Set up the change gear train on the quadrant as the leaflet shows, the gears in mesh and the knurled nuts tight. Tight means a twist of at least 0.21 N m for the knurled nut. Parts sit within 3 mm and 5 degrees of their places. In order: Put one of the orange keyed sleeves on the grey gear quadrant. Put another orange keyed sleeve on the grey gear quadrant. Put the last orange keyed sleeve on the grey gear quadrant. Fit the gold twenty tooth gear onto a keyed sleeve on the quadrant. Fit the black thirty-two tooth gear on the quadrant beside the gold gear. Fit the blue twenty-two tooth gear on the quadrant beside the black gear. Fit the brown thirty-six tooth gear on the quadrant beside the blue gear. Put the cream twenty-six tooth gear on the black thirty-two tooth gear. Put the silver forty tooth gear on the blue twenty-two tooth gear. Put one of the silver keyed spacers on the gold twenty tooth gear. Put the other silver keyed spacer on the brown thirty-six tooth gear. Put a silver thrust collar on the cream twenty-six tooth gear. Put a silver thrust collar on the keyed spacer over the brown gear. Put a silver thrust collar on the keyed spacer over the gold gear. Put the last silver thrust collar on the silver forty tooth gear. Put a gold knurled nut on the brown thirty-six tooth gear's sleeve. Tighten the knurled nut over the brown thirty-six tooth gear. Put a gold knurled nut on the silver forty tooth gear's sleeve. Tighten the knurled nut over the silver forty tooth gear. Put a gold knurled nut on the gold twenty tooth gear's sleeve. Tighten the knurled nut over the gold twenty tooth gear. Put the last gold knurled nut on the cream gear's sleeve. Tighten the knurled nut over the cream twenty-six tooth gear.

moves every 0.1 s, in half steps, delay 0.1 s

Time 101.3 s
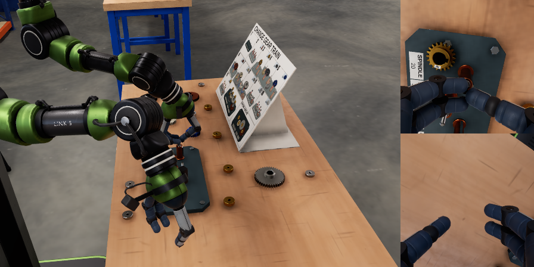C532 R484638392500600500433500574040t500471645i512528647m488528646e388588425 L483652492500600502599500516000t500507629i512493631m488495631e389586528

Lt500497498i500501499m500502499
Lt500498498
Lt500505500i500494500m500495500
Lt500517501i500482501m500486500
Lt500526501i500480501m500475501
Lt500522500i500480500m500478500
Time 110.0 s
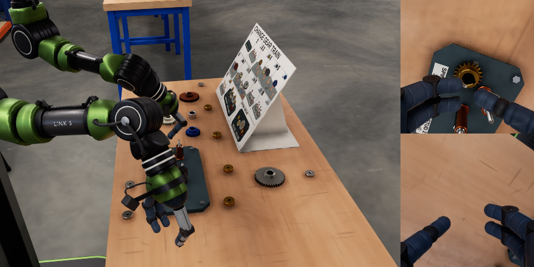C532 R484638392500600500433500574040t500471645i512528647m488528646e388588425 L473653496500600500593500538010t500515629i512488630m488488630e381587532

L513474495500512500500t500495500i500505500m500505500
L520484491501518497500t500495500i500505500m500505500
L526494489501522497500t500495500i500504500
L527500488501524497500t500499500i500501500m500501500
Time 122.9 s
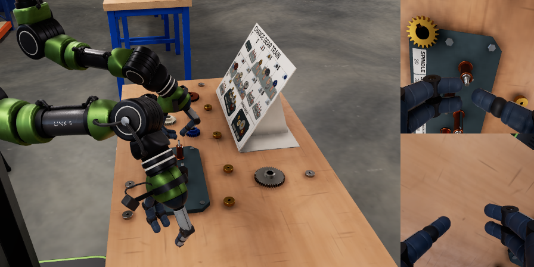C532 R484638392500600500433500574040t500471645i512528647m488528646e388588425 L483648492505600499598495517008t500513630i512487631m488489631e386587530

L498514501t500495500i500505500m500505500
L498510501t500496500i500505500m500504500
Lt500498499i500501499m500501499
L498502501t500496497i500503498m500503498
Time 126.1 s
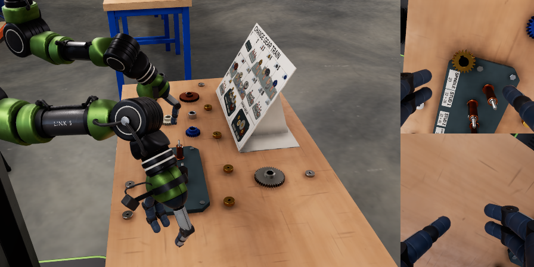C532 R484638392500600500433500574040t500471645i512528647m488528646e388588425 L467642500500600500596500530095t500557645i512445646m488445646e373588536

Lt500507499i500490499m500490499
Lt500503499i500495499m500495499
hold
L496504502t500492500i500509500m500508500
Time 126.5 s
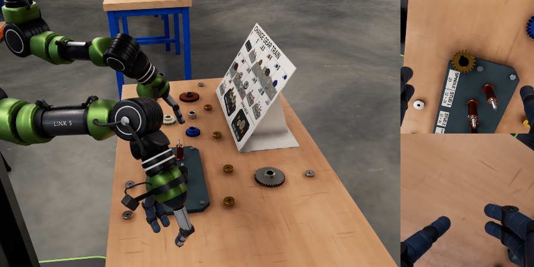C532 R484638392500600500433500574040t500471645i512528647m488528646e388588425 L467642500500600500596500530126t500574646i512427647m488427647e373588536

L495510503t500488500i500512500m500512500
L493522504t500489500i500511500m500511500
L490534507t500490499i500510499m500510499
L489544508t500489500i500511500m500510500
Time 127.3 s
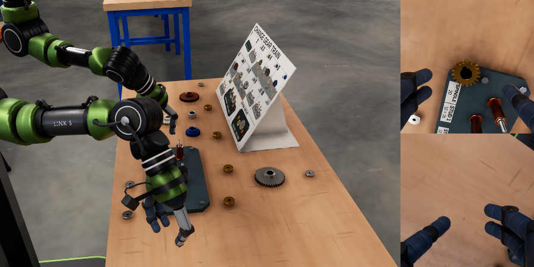C532 R484638392500600500433500574040t500471645i512528647m488528646e388588425 L465652502500600500596500530080t500549646i512453647m488452647e372588537

L496546502500500500500t500494500i500505500m500506500
L497536499t500496500i500503500
L497528499t500497500i500503500m500503500
L497520499t500499500i500501500m500501500
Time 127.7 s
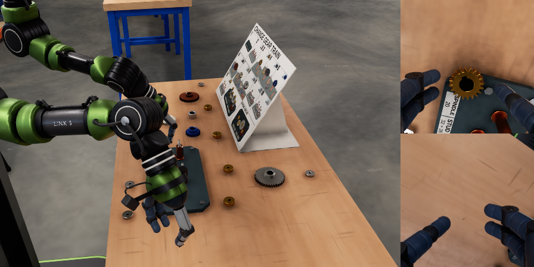C532 R484638392500600500433500574040t500471645i512528647m488528646e388588425 L464659502499600500595500530065t500541646i512460647m488459647e372588537

L498514501t500496499i500504499m500504499
L498508501t500497500i500502500m500503500
L498504501t500497500i500502500m500502500
Lt500494500i500505500m500505500
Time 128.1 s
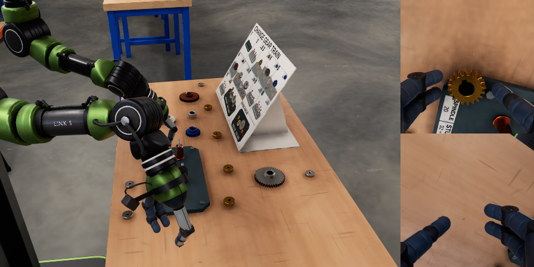C532 R484638392500600500433500574040t500471645i512528647m488528646e388588425 L464662502500600500595500530058t500538645i512463646m488462647e373588536

Lt500499500i500501500m500501500
Lt500501500m500501500
Li500498500
hold
Lt500495500i500505500m500505500
Lt500495500i500505500
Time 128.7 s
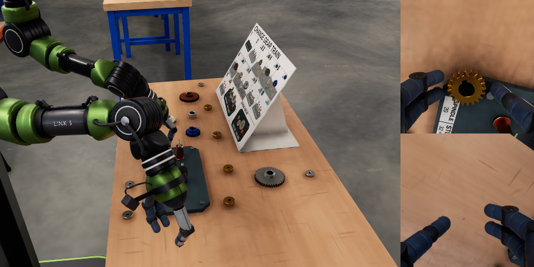C532 R484638392500600500433500574040t500471645i512528647m488528646e388588425 L464662502500600500595500530055t500537646i512464646m488464647e373588536

Lt500495500i500505500m500505500
Lt500495500i500505500m500505500
Lt500495500i500505500m500505500
Lt500495500i500505500m500505500
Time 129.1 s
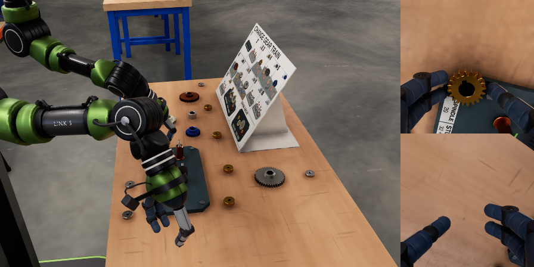C532 R484638392500600500433500574040t500471645i512528647m488528646e388588425 L464662502500600500595500530045t500531646i512470647m488470647e373588536

Lt500495500i500505500m500505500
Lt500500499i500499500m500502500
Lt500495498i500504499m500504499
Lt500490497i500507498m500507498
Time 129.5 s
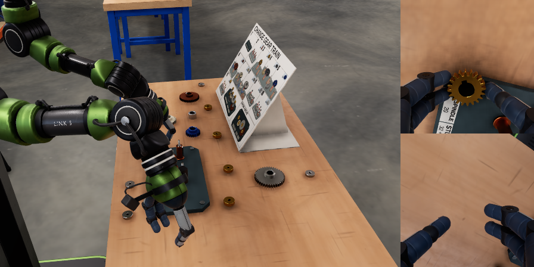C532 R484638392500600500433500574040t500471645i512528647m488528646e388588425 L464662502500600500595500530038t500528646i512473647m488473647e373588536

Lt500486496i500511497m500510497
hold
Lt500492498i500507498m500507498
hold
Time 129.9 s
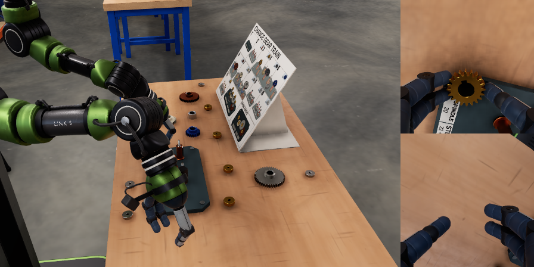C532 R484638392500600500433500574040t500471645i512528647m488528646e388588425 L464662502499600500595500530036t500526645i512473646m488474647e373588536

hold
L497494499
L497490499
L497484499
L498480501
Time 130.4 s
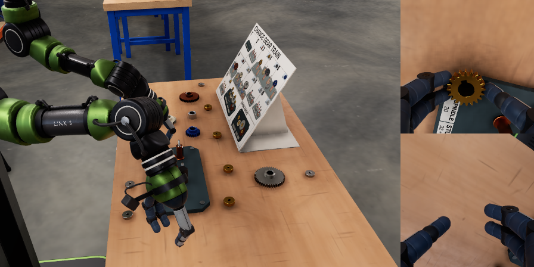C532 R484638392500600500433500574040t500471645i512528647m488528646e388588425 L464661502500600500595500530036t500527645i512473646m488474646e373588537

L498476501
L499474503
L499476503t500491498i500508498m500508498
L501478502t500489498i500509498m500509498
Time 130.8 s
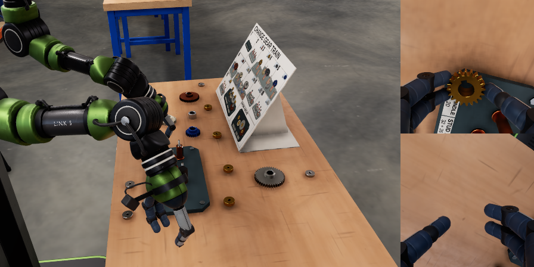C532 R484638392500600500433500574040t500471645i512528647m488528646e388588425 L464658502500600500595500530036t500527645i512473646m488474646e372588537

Lt500488497i500510498m500510497
hold
hold
hold
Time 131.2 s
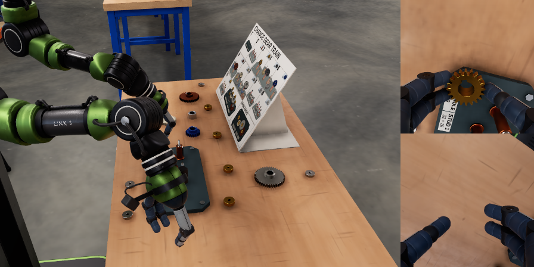C532 R484638392500600500433500574040t500471645i512528647m488528646e388588425 L465656502499600500595500530035t500526645i512473646m488474646e372588537

hold
R499496507505502502500t500490500i500509500m500509500 L499488498
R501494515514504506500t500489500i500511500m500511500 L500476500
R505488527524506512500 L500460500
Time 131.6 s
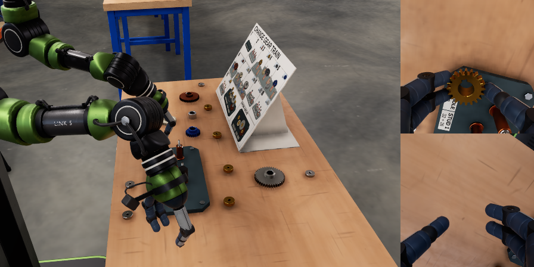C532 R484638393499600501434499575048t500467645i512532647m488532646e388588425 L465655502500600500595500530035t500526645i512474646m488475646e372588537

R508484536533508516500i500505500 L501448502
R507480544537510519500 L505440502497500499500
R506478546540510520500m500501501 L507438501496502500500
R506478546540510520500 L511438499490504498500
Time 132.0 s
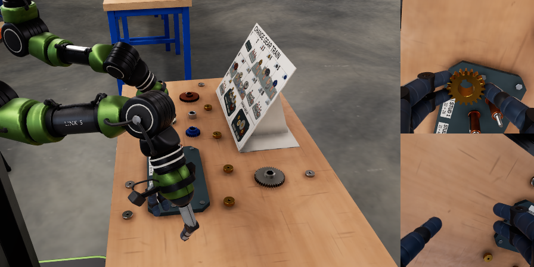C532 R485636398491598518438480576061t500461645i512539647m488539646e394587423 L466647502500600500595500530035t500526645i512474646m488475646e372588537

R506478546543512520500 L515440494487504498500
R506480546543512520500 L516442492483504498500
R507480548543512520500 L519444490480506497500
R507480548541510521500 L521446489478508498500
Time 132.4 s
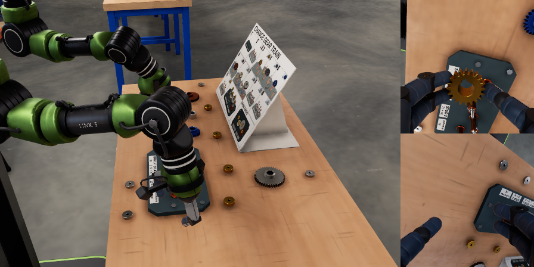C532 R486633406483590541446457572061t500461645i512539647m488539647e403586421 L468638501501600493596501528035t500526645i512474646m488475646e372588537

R506480546541510521500 L524450490476508497500
R508480545541510521500 L526454489476508497500
R507482544541512521500 L527458488475508495500
R506482546543512520500 L528460485475508495500
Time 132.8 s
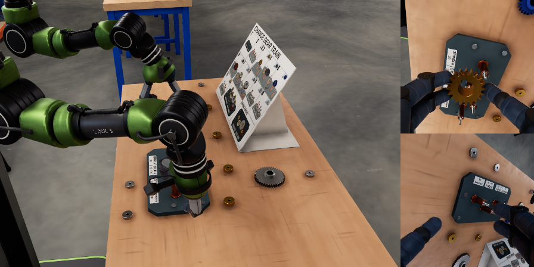C532 R488630414476576561456436563061t500461645i512539647m488539647e410584418 L472630499501598480597503523035t500526645i512474646m488475646e373588536

R506482546542512519500 L528460485475508495500
R507482548542512519500 L527458486473508496500
R507484548540510520500 L526458489473506496500
R508482550541510521500 L526458489476506497500
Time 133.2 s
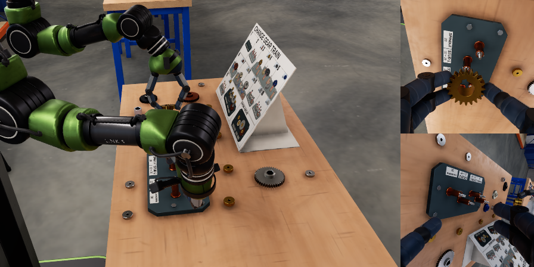C532 R489627422474557578468419549061t500461645i512539647m488539647e415582416 L477624496502594466598504518035t500526645i512474646m488475646e376588535

R507482551541512521500 L526458489476508497500
R507482551541512521500 L527458488476508497500
R506482549540512520500 L526460489475508495500
R504482550542512519500 L523460488475508495500
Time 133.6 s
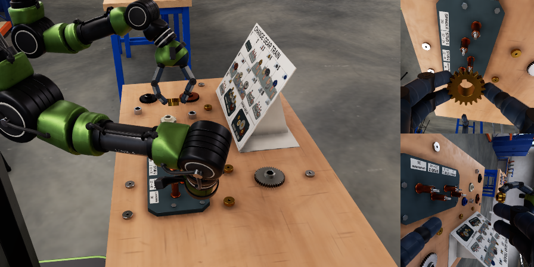C532 R491624430473536590481407531061t500461645i512539647m488539647e420581414 L481618493502589454599505514035t500526645i512474646m488475646e379588534

R502482551542512519500 L523460488475508495500
R502484551543512520500 L523458488473508496500
R505486552541512521500 L525458487473508496500
R505486552541512521500 L526458489475508495500
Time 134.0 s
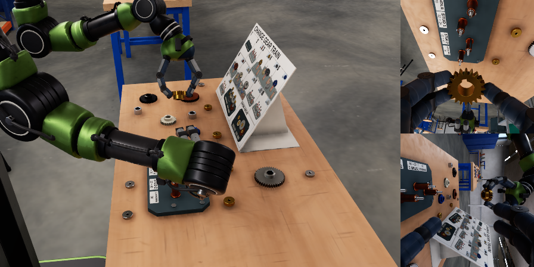C532 R492621438476511596492401510061t500461645i512539647m488539647e422580413 L485612491501582442600504509035t500526645i512474646m488475646e383587534

R505484552540512520500 L526460489476508497500i500511497m500509498
R505484552540512520500 L526460489476506497500
R505482552540512520500 L527458488475506495500
R504484550541512521500 L525458487475508495500
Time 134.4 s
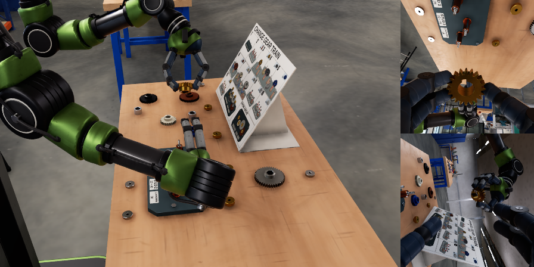C532 R493618446482487598503401488061t500461645i512539647m488539647e425579413 L490605488500573432600504504035t500526645i512474646m488475646e388587534

R502484551541512521500 L523458488475508495500
R503480553543512520500 L519462490476508497500
R503476557542512519500 L518468491480506497500
R503470566540512520500 L515474494483504498500
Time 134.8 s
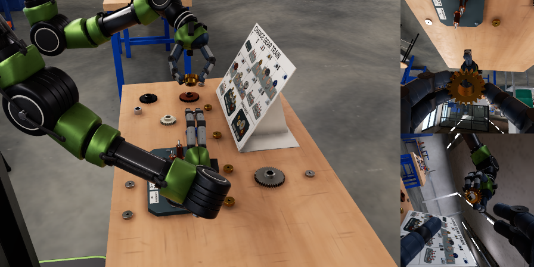C532 R494615454491464593513407465061t500461645i512539647m488539647e427578415 L494599486499563423600502499035t500526645i512474646m488475646e392586534

R502464576537510519500 L511482494
R498460578531508515500 L507486496493502499500
R497458572522506511500 L504488498495502498500
R497462558513504507500
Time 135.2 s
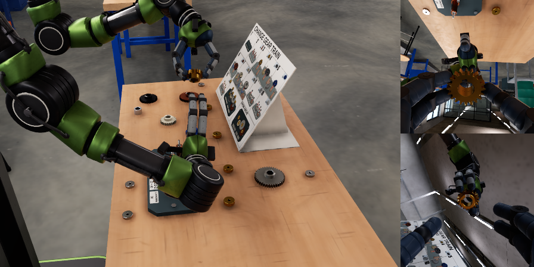C532 R495609466500446584519417447061t500461645i512539647m488539647e426579419 L496596485498558419600501498035t500526645i512474646m488475646e395585534

R498466544
R498476530
R500484521
hold
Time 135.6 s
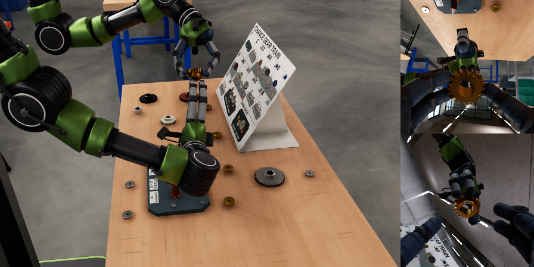C532 R495605472502443582520420444061t500461645i512539647m488539647e422581423 L496596485497557418600500497035t500526645i512474646m488475646e396585534

hold
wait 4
R496498500
hold
hold
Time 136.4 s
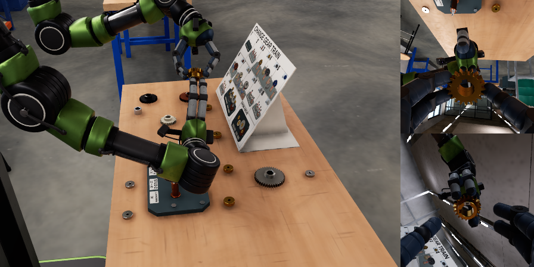C532 R496604473502443582520420444061t500461645i512539647m488539647e421581423 L496596485498557418600500497035t500526645i512474646m488475646e396585534

hold
R497496506
R498492513
R499486519
R498482526
